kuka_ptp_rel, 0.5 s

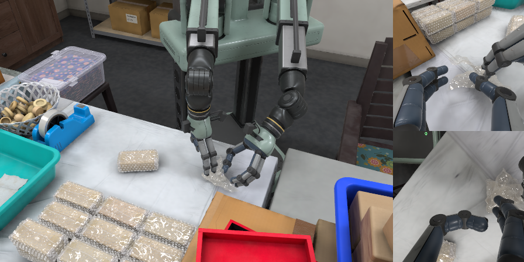R joints 25 83 45 -1 -84 -30, 464 -368 27, -2 0 -100, 100 9 -2, 29, tips 0 27 101, 12 73 145, -12 73 145. L joints -31 77 174 53 -46 5, 592 -326 49, 19 -80 -57, -98 -12 -17, 39, tips 0 29 145, 12 -27 147, -12 -27 147. Torso joints 554. Camera 1093 -623 692, -71 28 -65, 37 93 -1

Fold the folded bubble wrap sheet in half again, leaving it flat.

R: GRIP(24.9)
L: PTP_REL {A1 2.10, A2 0.91, A3 -12.6, A4 0.00, A5 -2.19, A6 -0.67}
L: GRIP(40.3)
